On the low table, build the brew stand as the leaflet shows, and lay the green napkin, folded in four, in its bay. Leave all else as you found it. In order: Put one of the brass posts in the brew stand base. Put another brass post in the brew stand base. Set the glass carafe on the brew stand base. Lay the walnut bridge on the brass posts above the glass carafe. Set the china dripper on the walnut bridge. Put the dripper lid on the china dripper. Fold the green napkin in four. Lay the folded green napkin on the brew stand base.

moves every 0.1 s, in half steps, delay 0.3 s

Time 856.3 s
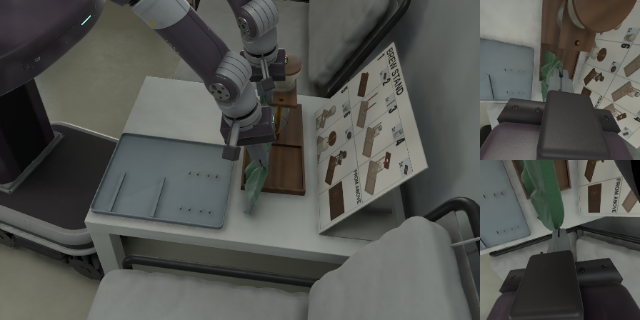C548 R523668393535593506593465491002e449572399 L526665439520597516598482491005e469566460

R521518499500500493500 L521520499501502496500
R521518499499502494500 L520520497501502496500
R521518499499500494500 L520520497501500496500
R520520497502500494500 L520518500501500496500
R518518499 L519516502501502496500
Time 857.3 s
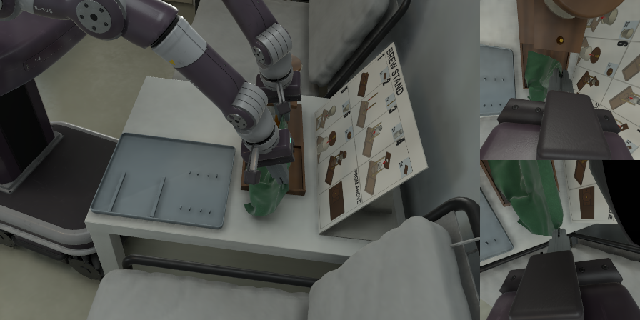C548 R534679392543590507590458491002e453588398 L537677438526595518596476489005e474582458

R503500500 L502500501
hold
hold
R497498500
hold
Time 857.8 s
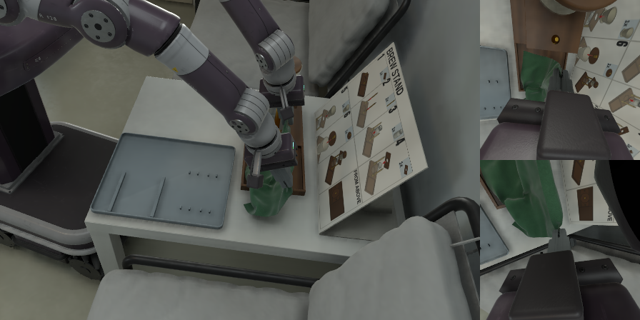C548 R536681392544589507589456490002e454590398 L539679438527595518596475489005e475585458

R494492501 L494494501
R489486501499500502500 L489488501
R484480501 L486480502499500502500
R482476501499500504500 L482476501499500504500
R480472500498498506500 L479472501499500504500
R479468501498498506500 L476470502499498504500
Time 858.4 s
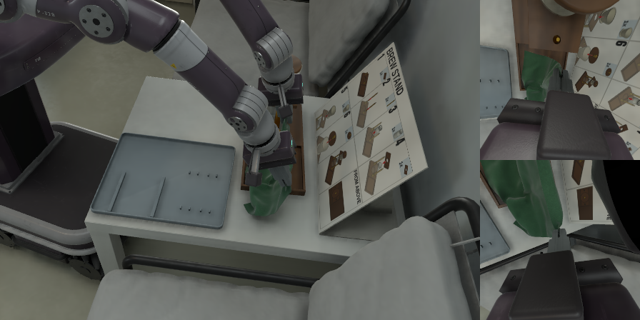C548 R535679392544590506590457490002e454588398 L538677438527595518596475489005e474583458

R479468501 L475468503
R478470503498500503500 L475468503498500503500
R476470502496500505500 L476468502498500503500
R478468503498500506500 L478468503499500504500
R478468503498500506500 L478470503499498504500
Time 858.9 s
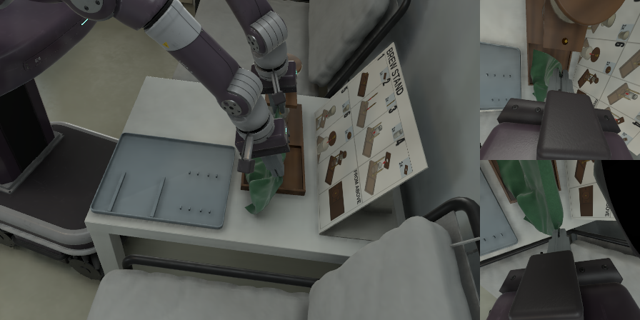C548 R529671392540591505591460492002e451577399 L531669439524596517597478490005e471571459

R478470503498500506500 L476470502499498504500
R476470502498500506500 L476468502499500504500
R474468501496500505500 L476468502498500503500
R474470501496498505500 L475470503498500503500
R472474501498498506500 L475472503499500504500
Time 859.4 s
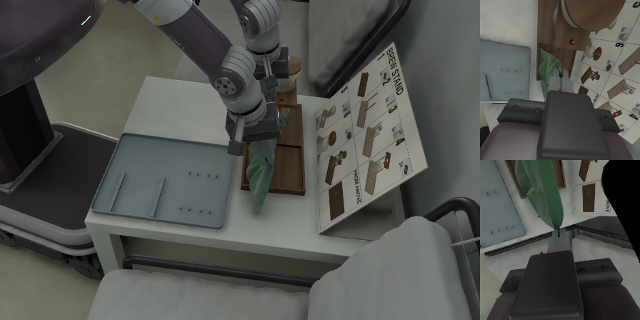C548 R523663393536593503593465492002e447567400 L525660439520597516598481491005e467562461

R469480501498500506500 L472480504499498504500
R469486501498500506500 L468488503
R466492502498500506500 L465492503500500503500
R464494500498500506500 L465494503499500504500
R464494500498500506500 L466494504
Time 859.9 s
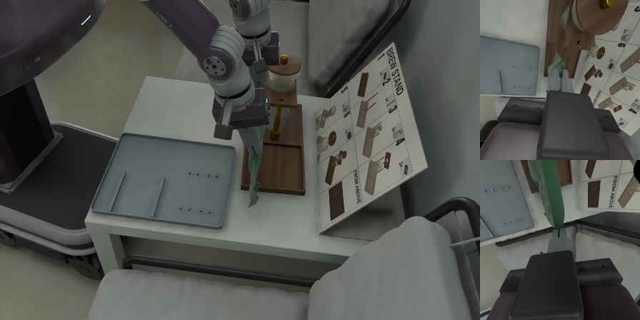C548 R515657393531595501595469494002e443559401 L518654440518597514598483492005e463554462

R470494500 L469496504499500502500
R477496500498500503500 L473496502499500502500
R480498500498500503500 L479498501
R484498501498500503500 L486498502500500503500
R490496500 L489498501
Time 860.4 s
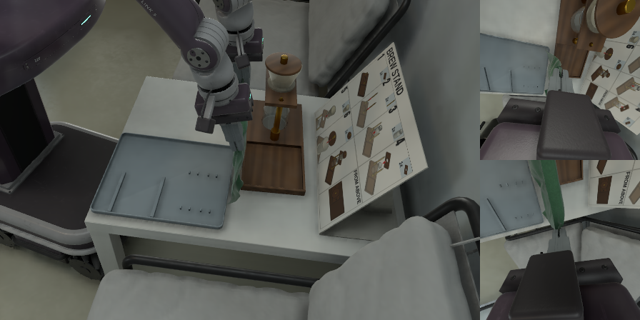C548 R507656393528596499596472494002e439554402 L509653440516598513599485492005e459550463

R494498501
hold
hold
hold
hold
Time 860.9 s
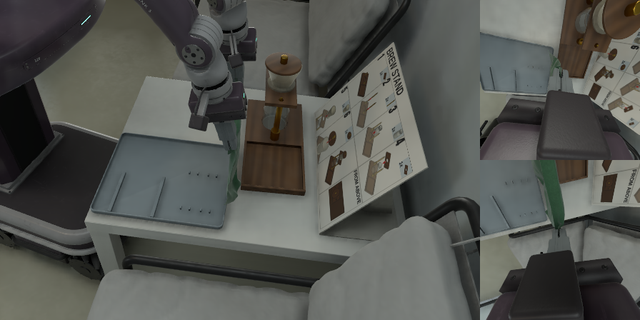C548 R505656393526596499596474494002e438553402 L507654440515598513599486492005e458549463

hold
hold
hold
hold
hold
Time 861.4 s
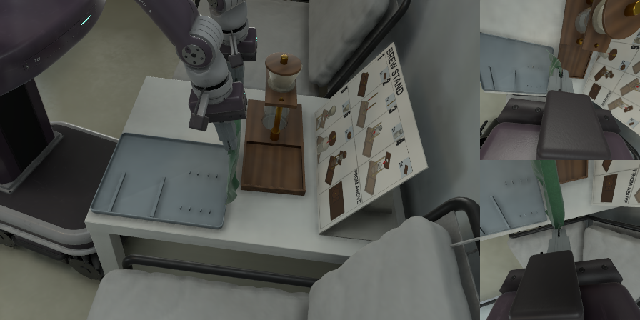C548 R505656393526596499596474494002e438553402 L507654440515598513599486492005e458549463

hold
hold
hold
hold
hold
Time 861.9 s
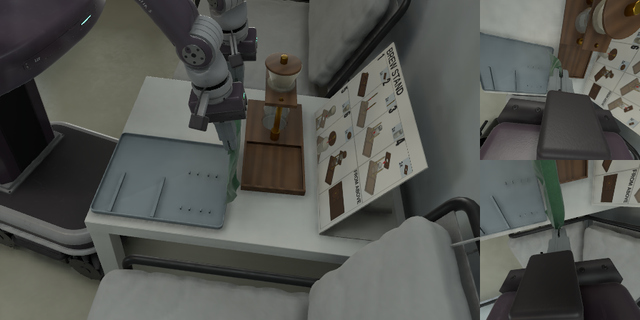C548 R505656393526596499596474494002e438553402 L507654440515598513599486492005e458549463

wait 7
R500502500 L500502500
R502508501 L502506501
R502514501 L503512502
R504516501 L504518501
R507516500 L507520500
R509518502 L509518502
R514514501 L514514501498500499500
R520508500500500497500 L519508502
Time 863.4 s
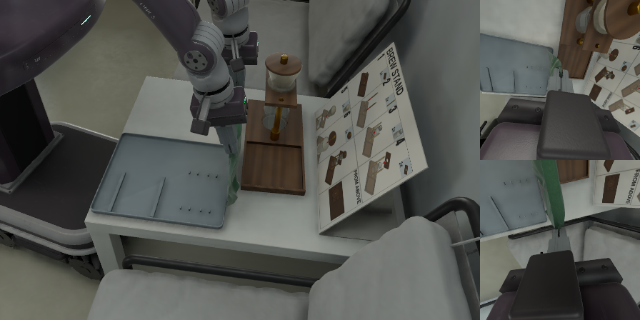C548 R506659393526597499596474494002e440557402 L508657440515598513599486492005e460552462

R522506501499500494500 L522506501500500497500
R522508501 L523506500
R521506499501500496500 L523504500500500497500
R522506497501500496500 L522504501500500497500
R522506497499500494500 L523506500499500494500
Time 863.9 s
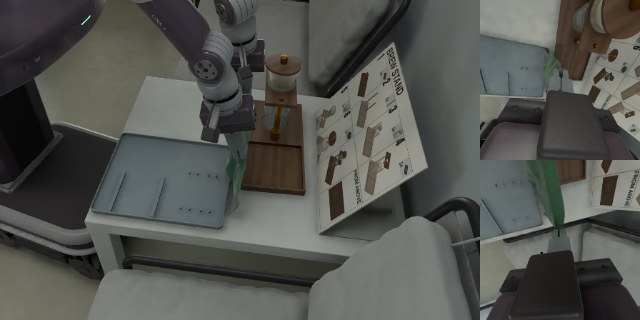C548 R511663393528596498596472494002e444562402 L513661440516598513599485492005e464556461

R521508499 L523508500
R521508499499500494500 L522508501
R521510499 L522508501500502497500
R520510500501500496500 L521508499501502496500
R521508499499500494500 L521508499
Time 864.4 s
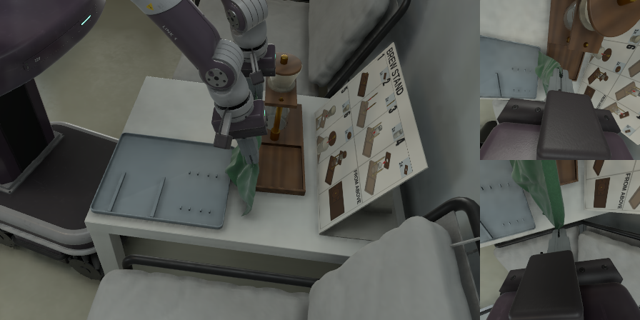C548 R517665393531595499595469494002e447566401 L520663440518598513598483492005e467561461

R520510497499500494500 L521508499501500498500
R521510499501500496500 L521508499502500497500
R521512499502500494500 L520510500501500496500
R518514499502500494500 L520512500
R517514498501500496500 L518514499501500496500
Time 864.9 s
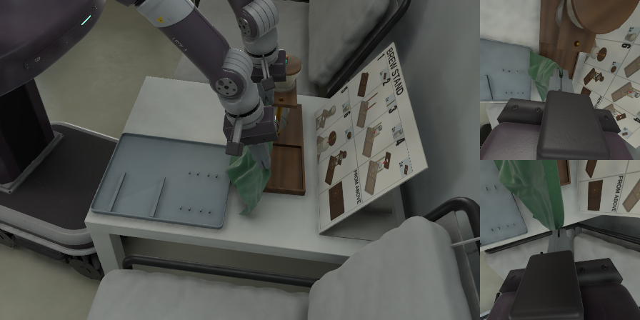C548 R524669393535594499593465494002e449572401 L527666440520597514598481491005e470567461

R517516498501500496500 L518516499
R517516498502500494500 L518516499502502497500
R518516499502500494500 L517516501502502497500
R518516499502500494500 L516516499501500496500
R517516498 L516518499501500496500
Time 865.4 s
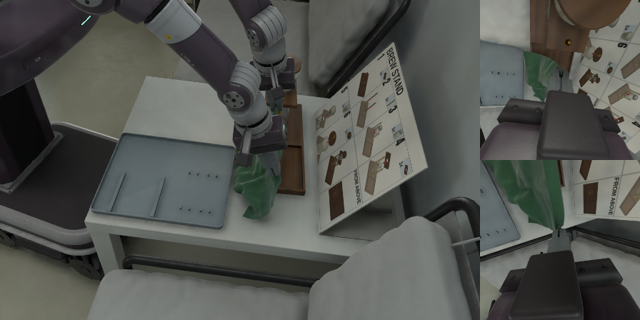C548 R529673392539592501592461494002e452579400 L532670439522596515597479491005e473574460

R517514498501500496500 L516516499501500496500
R516514499502502494500 L516512499
R512510501 L513510500500502497500
R507508500501500498500 L509510502501502498500
R504504501501500498500 L507506500501500498500
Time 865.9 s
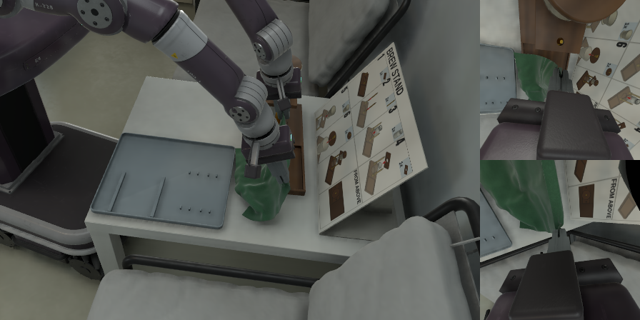C548 R535678392543590503590458493002e454587399 L537676439525595516597476490005e475581459

R504502501 L504504501
L500500500
hold
hold
hold
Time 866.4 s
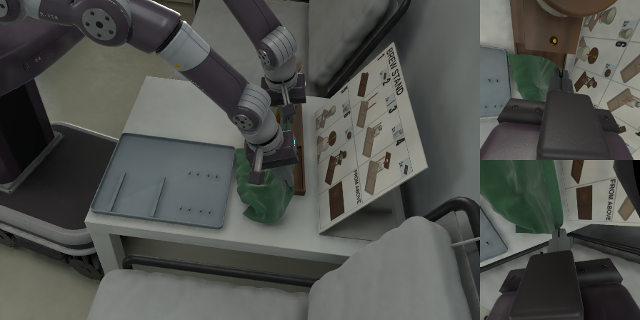C548 R537681392544590503590457491002e454590399 L540678439526595517596475490005e475584459

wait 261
R500498500501500498500 L502498501501500498500
R503498500 L506498502
R507498500501500496500 L510498500501500496500
R512498501 L511500499
R514498498502500494500 L513500500502502497500
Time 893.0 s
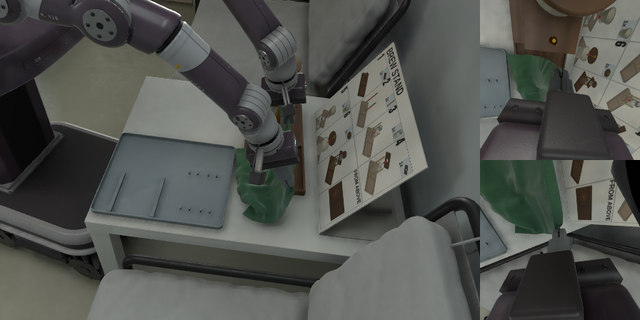C548 R537681392544590504589456491002e454591399 L540678439527595517596475489005e475585459

R514498498502500494500 L516498499502502497500
R514498498502500494500 L516498499501500496500
R513496500 L513498500501500496500
R510498500501500496500 L510498500502502497500
R507498500501500496500 L510498500
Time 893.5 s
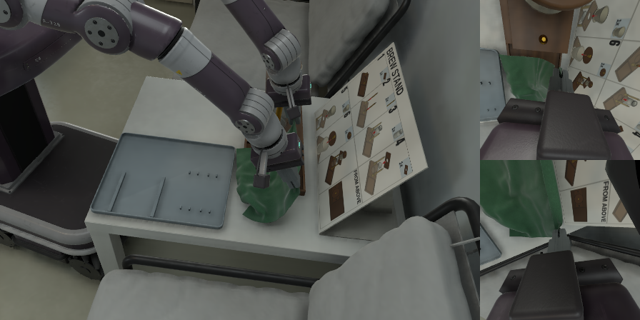C548 R541681392548588505588453491002e455594398 L544678438529594519595472488005e476589459

R504498498 L507498500500500497500
R501498498501500498500
R500498500 L499498502501500498500
L499498502
hold
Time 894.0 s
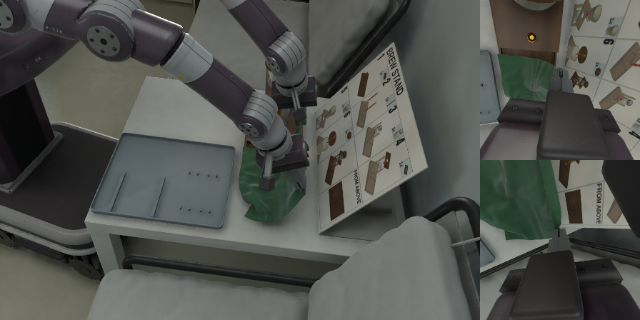C548 R544681391550586506586451490002e455597398 L547678438532593519595470488005e477591459

hold
hold
hold
hold
hold
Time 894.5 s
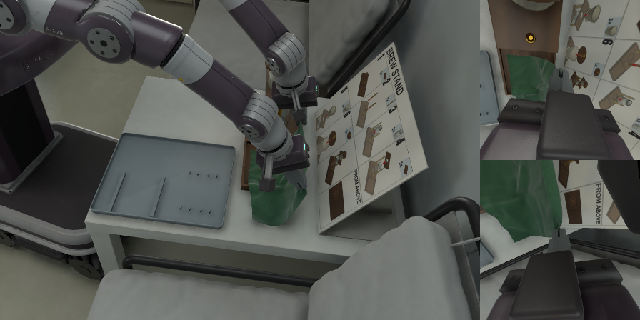C548 R544681391550586506586450490002e455597398 L548678439532593520595470487005e476592459

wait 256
R500500500 L497500500
R500504500 L498504499
R503510500500502497500 L500510500
R504514501499502494500 L500512500
R506516499 L501516498500500497500
R506518499500500497500 L501516498
R507518498501500496500 L501516498
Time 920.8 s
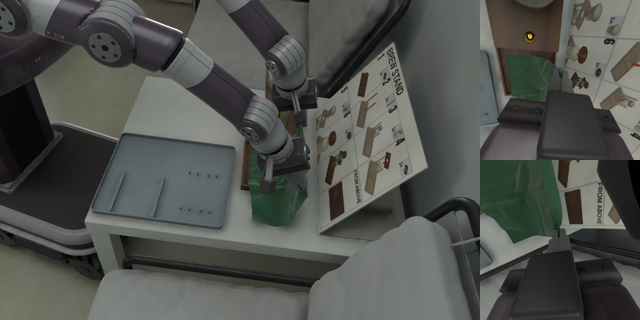C548 R545683391552585506585449489002e455600398 L548681438532593520595470487005e477595459

R507518500499500494500 L500514500
R502516501 L497516500498502499500
R496516502 L492516501
R492516501500500500500 L487514500
R484516501 L484512501
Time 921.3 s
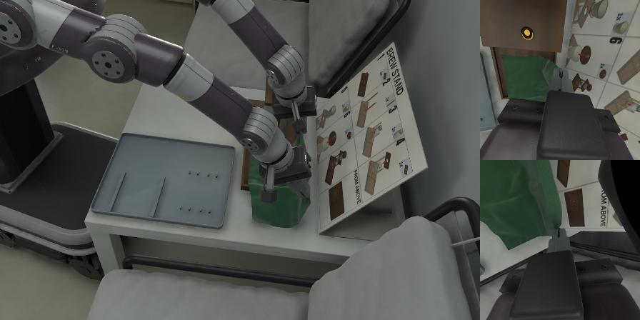C548 R547689391554584506584446490002e455608398 L548686438533592519594469487005e477600458

R483512499499500502500 L483514499
R484512501499500504500 L482514501
R485512503 L483514502
R483512502500500503500 L482514501499498502500
R483512499 L482514501
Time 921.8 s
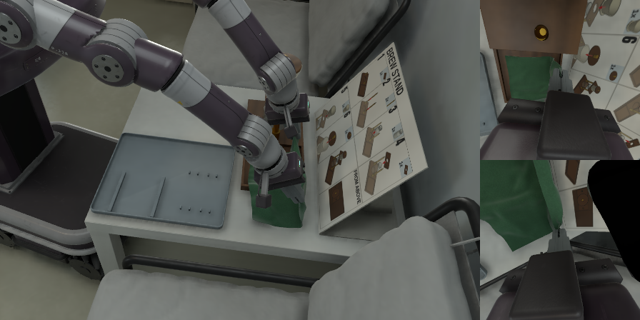C548 R544694391553585505585448490002e454609398 L545690437534592519594468487005e476599457

R483514499500500503500 L482516501
R483514499 L480514500
R483514499500500503500 L481512498497500500500
R483512499499498504500 L483512499
R484512501 L483514502
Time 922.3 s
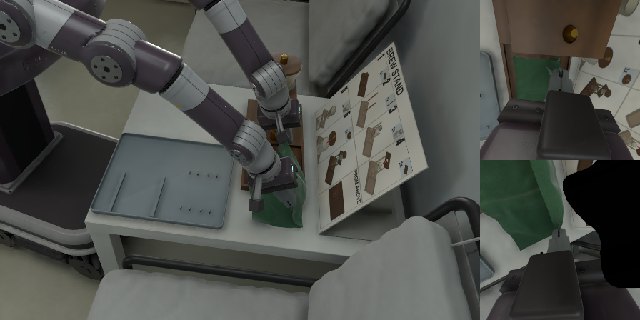C548 R540698391551586506586450490002e454609398 L540695437533593519594469488005e475598456

R484512501499500502500 L482516501
R484512501499500502500 L482516501
R483514502500500503500 L480514503
R485514503500500503500 L482514501499500502500
R485512503 L482514501
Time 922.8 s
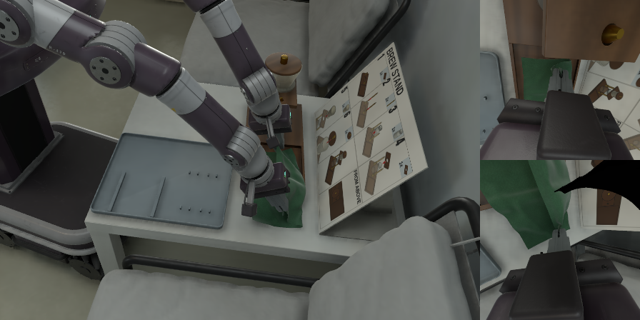C548 R536702391548587505587452491002e453610398 L535700437533593518594469488005e474598455

R483512502499500502500 L482516501
R483512499499500504500 L483514499498500499500
R483514499e501504498 L483514499
R484516501500500503500e501506498 L483514499
R484514501e501508498 L483514499499500502500
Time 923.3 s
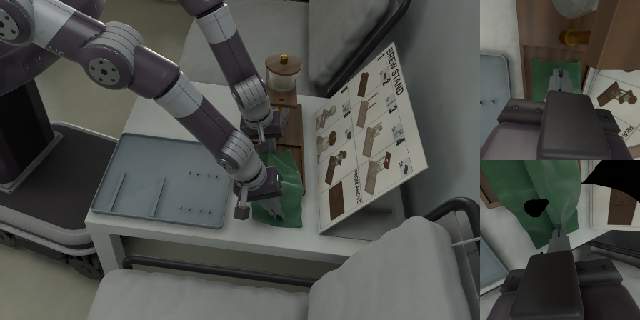C548 R532707391546589505589455491002e453610398 L531704437532593517595470489005e474599454

R487510500499500502500 L487510500
R490508500499498502500 L489510501
R492506501500498503500 L490508500
R493504502 L493502500
R494502501 L494500501
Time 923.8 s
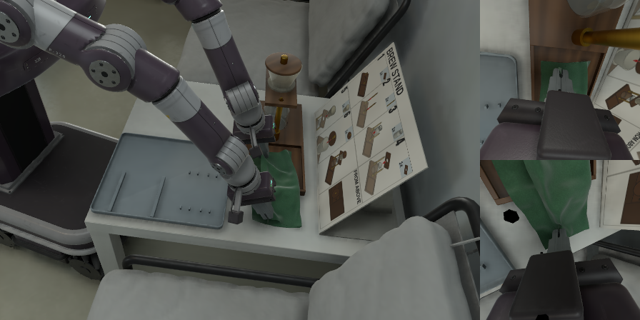C548 R529711391544590505590457491002e453611397 L527709437532593517595470489005e473601453

L494500501
R497500500
hold
hold
hold
